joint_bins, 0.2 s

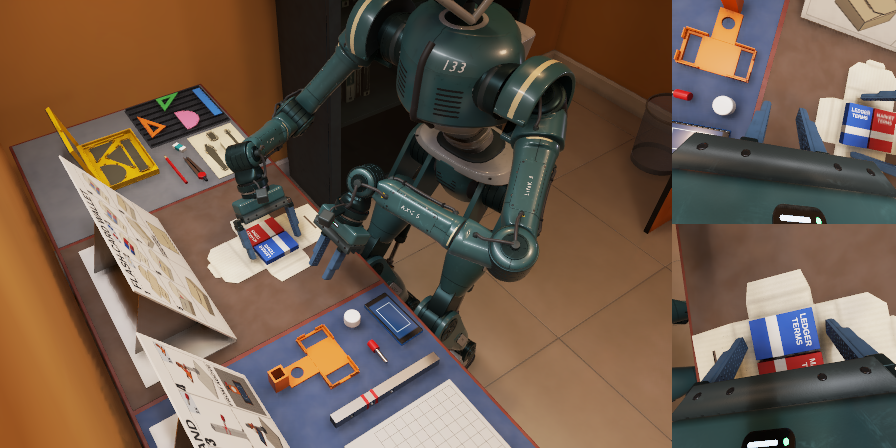R joints 33 23 -30 93 -120 90 -49, 485 -102 22, 6 50 -86, 99 -10 1, 110. L joints 62 30 -75 112 38 -88 -110, 491 70 86, 52 -5 -85, -9 -100 1, 36. Torso joints 356. Base. Camera 1020 705 1032, -47 -53 -71, -74 67 -1

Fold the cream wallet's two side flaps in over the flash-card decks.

123 137 137 131 134 131 121 255 128 128 128 128 128 128 128 84 128 128 128 128
